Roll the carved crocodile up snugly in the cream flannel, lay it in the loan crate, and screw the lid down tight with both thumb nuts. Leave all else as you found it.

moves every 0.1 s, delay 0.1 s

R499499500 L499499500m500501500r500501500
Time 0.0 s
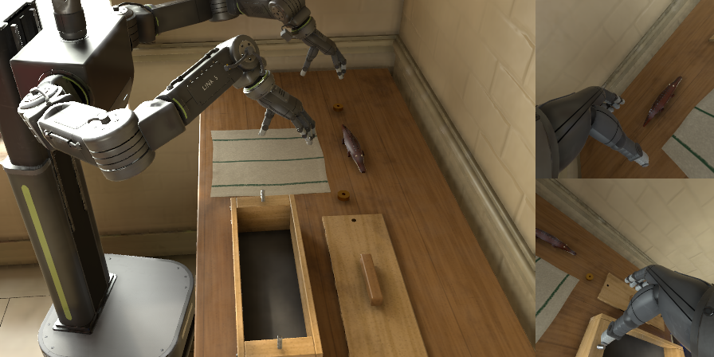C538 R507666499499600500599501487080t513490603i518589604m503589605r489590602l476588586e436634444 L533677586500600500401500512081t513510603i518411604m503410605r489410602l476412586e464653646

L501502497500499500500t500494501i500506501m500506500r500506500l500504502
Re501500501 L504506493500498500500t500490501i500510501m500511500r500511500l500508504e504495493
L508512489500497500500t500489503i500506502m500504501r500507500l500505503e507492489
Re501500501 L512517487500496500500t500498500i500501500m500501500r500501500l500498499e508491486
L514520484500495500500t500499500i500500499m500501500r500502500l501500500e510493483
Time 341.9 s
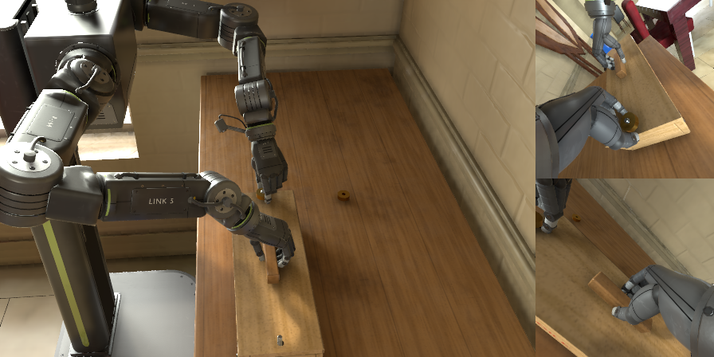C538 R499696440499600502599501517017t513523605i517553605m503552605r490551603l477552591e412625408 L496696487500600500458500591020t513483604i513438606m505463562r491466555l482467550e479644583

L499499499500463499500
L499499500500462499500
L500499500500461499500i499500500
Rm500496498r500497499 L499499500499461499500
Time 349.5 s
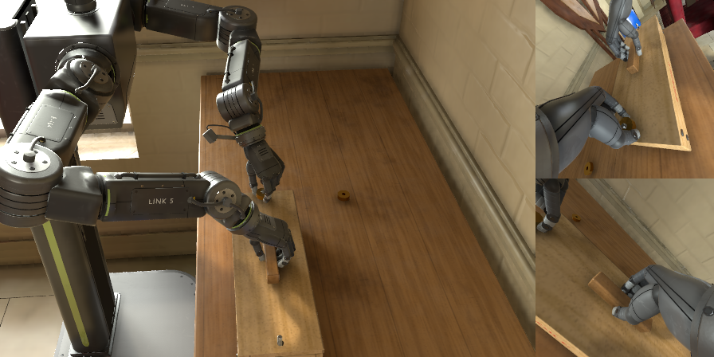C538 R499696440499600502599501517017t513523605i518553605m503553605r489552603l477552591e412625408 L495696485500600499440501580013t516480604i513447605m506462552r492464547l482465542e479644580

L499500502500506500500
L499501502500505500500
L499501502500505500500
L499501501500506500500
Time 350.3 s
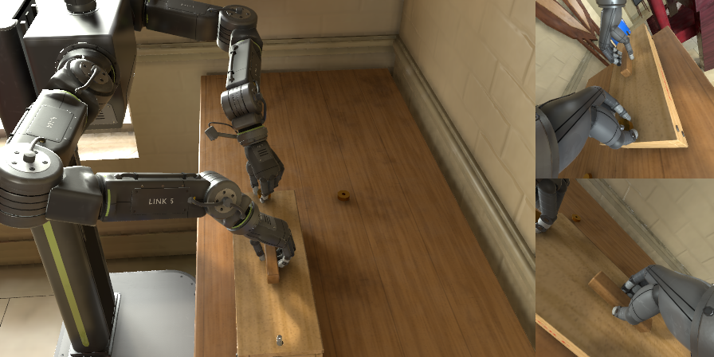C538 R500696440499600502599501517017t513524605i518553605m503553605r489552603l477552591e412625408 L494696485500600499450501586009t513478603i514451604m506462552r492464547l482465542e479644580

L499500501500505499500i501509497
L499501501500505500500
L500501501500505500500t496490498
L500501501500506500500
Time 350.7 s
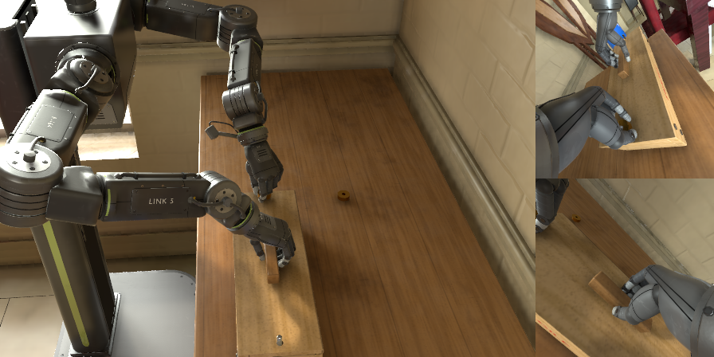C538 R500696440499600502599500517017t513524605i517553605m503553605r489552603l477552591e412625408 L494696485500600499454501589008t512478603i515452604m506462552r492464547l482465542e479644581

L500501502500509499500i500507497
Rt500521493 L500501502500512499500
L500501502500512499500
hold
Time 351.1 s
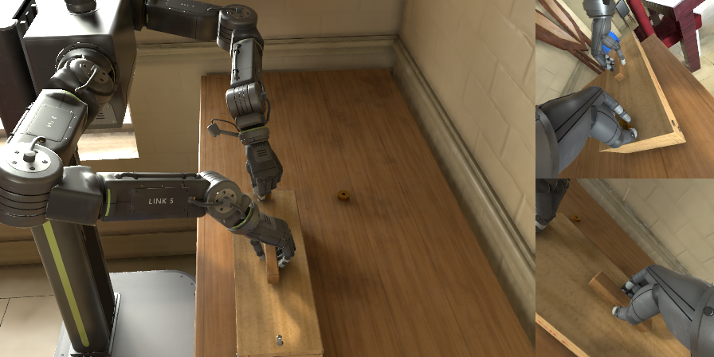C538 R500696440499600502599500517017t513524605i517553605m503553605r489552603l477552591e412625408 L494696485500600500463500593007t513477604i514452604m506462552r492464547l482465542e479644581

L501501501499505500500
hold
Rt500520493i500486495m500496498
L501501502t501488497i502509497
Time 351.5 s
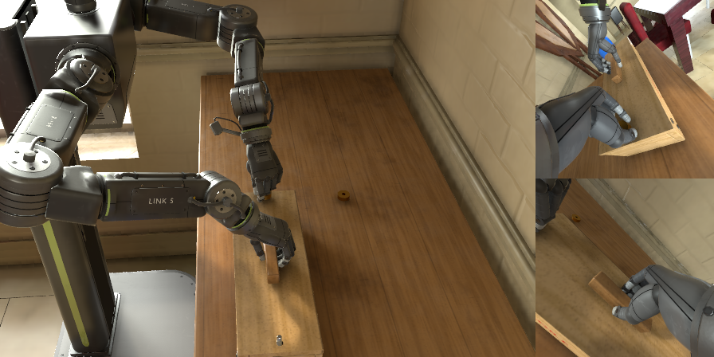C538 R500696440499600502599500517017t513524605i517554605m503553605r489552603l477552591e412625408 L494696485500600499467501594007t513477604i514453603m506462552r492464547l482465542e479644581

L500501502500502499500
L499501502500513499500
L498501502500526499500
L498501502500538500500t500489497i500506498
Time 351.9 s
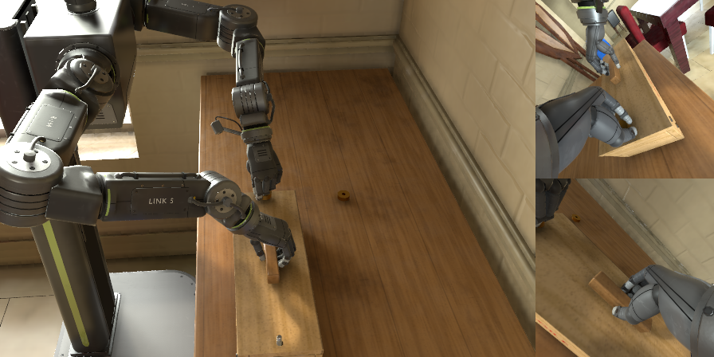C538 R500696440499600502599501517017t513524605i518554605m503553605r489552603l477552591e412625408 L493696485500600500478500598001t515473603i515458602m506462552r492464547l482465542e479644581

L497500502500543500500
L497500502499546500500
L497500503499545500500t498493498i501505498
L498500503499534500500t497493498
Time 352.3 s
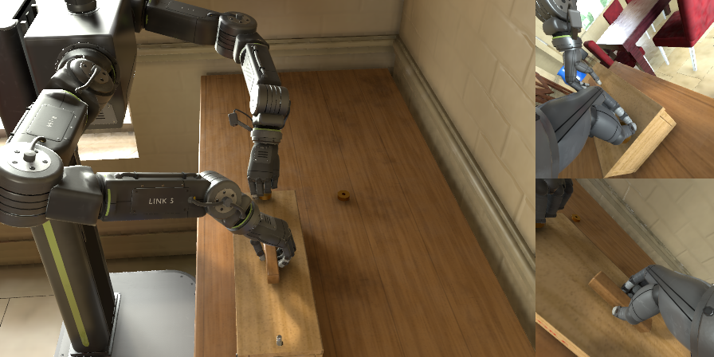C538 R500696440499600502599501517017t513524605i518554605m503553605r489552603l477552591e412625408 L492697486500600500531500595000t517468602i515459602m506462552r492464547l482465542e478649577

L498500502499520500500
L499500501499509500500i501505498
hold
L499499501500500500500i501506498
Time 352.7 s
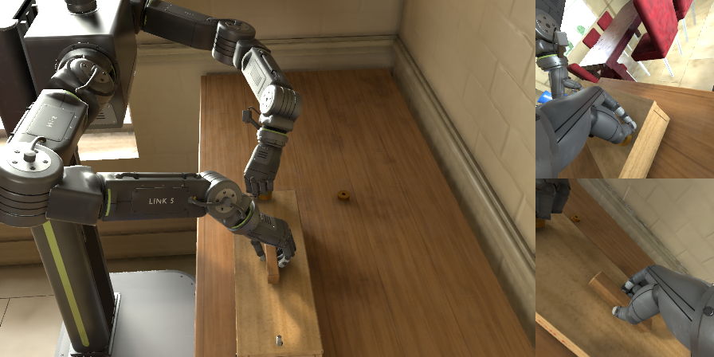C538 R500696440499600502599501517017t513524605i518554605m503553605r489552603l477552591e412625408 L492696486500600499542501591000t517468602i515459602m506462552r492464547l482465542e477650575

Lt497494498
hold
Lt497493498i500506498
hold
L499499501t495504502i498492502m500501503r500500502l500501502
Lt496509502i498484502m500501507r500502506l501502506
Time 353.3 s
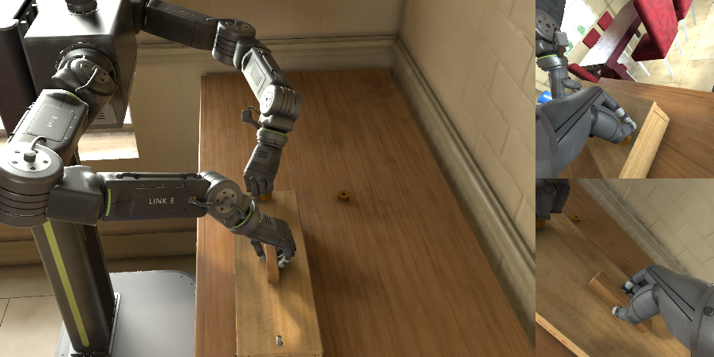C538 R500696440499600502599501517017t513524605i518554605m503553605r489552603l477552591e412625408 L492696486500600500541500591000t517468603i515460603m506462552r492464547l482465542e477650575

Lt496515502i498480502
Lt496517501i499481501l500501503
Lt495516500i499484500m500500502r500500502l500500501
Lt495513500i500489500m499500502r500500502l500500502
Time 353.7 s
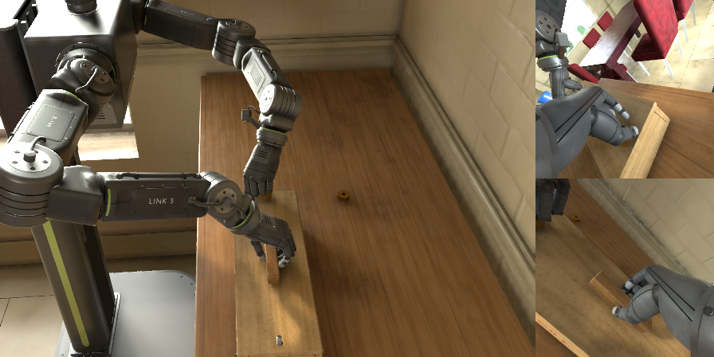C538 R500696440499600502599501517017t513524605i518554605m503553605r489552603l477552591e412625408 L492696486500600500541500591020t513484604i513438605m506463559r492466553l482467548e477650575

Lt498506500i500493500m499500503
Lt501498500r500500502
Lt501495500
L498500501t501495500i499499500
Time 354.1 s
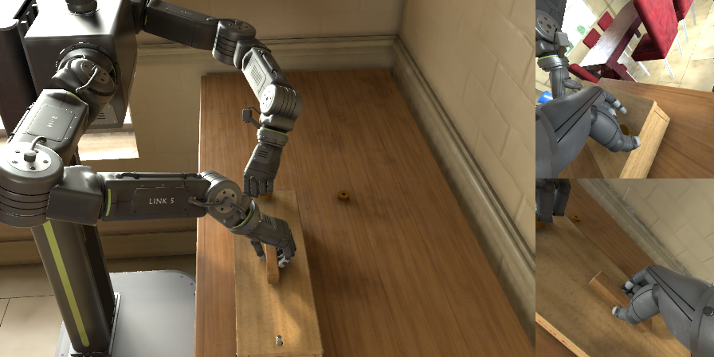C538 R500696440499600502599501517017t513524605i518554605m503553605r489552603l477552591e412625408 L492696486500600499541501591025t512486604i513433605m505463562r492466555l482467550e477650575

Ri499485494m501495498r500497499 Li500500501
Li500499501
Lt501493499i501506500m500500499r500500499l500500499
Lt501492499i501508499m501500497r500500498l500500498
Rt500522492i500484494 Lt501491499i501510499r500500497
Lt501490499i501510499m500500497l501500498
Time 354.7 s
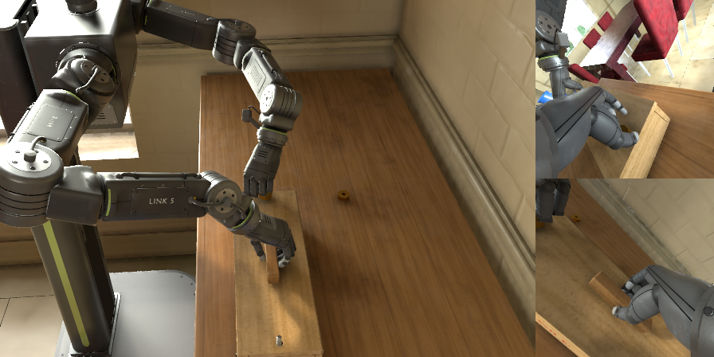C538 R500696440499600502599501517017t513524605i517553605m503553605r489552603l477552591e412625408 L492696486500600500541501591017t513481604i513440605m505463560r492466554l482467548e477650575

Lt500489498i500509499m500500497r500500498l501499498
L498500500t499504501i499495501m500500503r500500502l500500501
Lt499507500m500501504
Lt498508501
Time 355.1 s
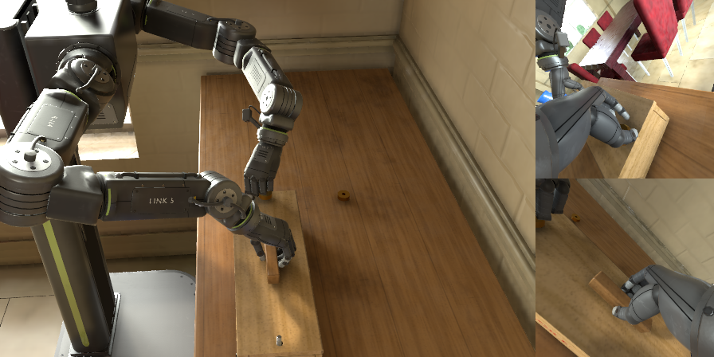C538 R500696440499600502599501517017t513524605i518553605m503553605r489552603l477552591e412625408 L492696486500600500541500591016t513481604i513441605m505463561r492467554l482467548e477650575

Lt499506500m500500502l500500502
Lt499504500i500497500r500500501
L499500502500499500500
L500500502500496500500t500499500
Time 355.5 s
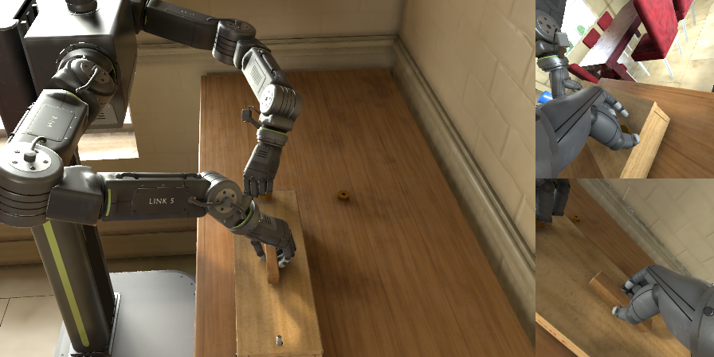C538 R500696440499600502599501517017t513524605i518553605m503553605r489552603l477552591e412625408 L492696486500600500541500591022t512486604i513440605m505464562r492466555l482467550e477650575

L501500503500493500500t500497500i499497500
L502500504500492500500
L502500504500493500500i499498501
L502500504
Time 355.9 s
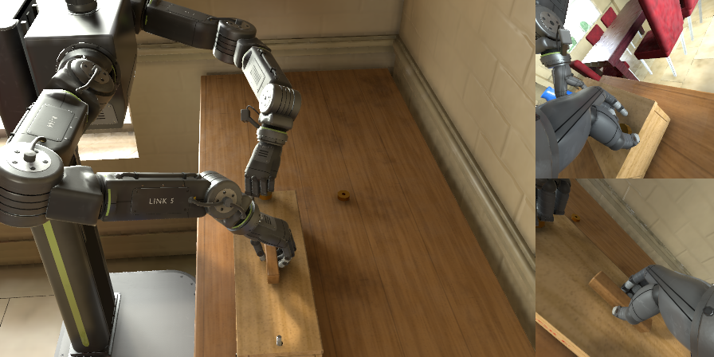C538 R500696440499600502599501517017t513524605i518553605m503553605r489552603l477552591e412625408 L493696486499600500535501594021t512484604i513437605m505464563r492466555l482467550e477650577

L502500504
L502500503
L502500503
Li500502499
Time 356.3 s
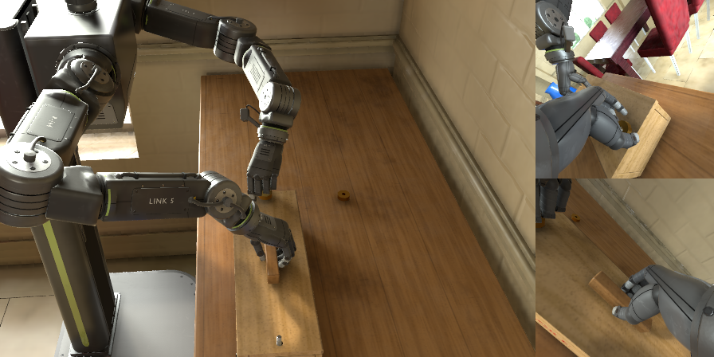C538 R500696440499600502599501517017t513524605i518553605m503553605r489552603l477552591e412625408 L494696487499600499533501594022t512484604i512435606m505464563r492466555l482467550e477650578

Li500503499
hold
Li500503500
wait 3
Lt500495500i500506500
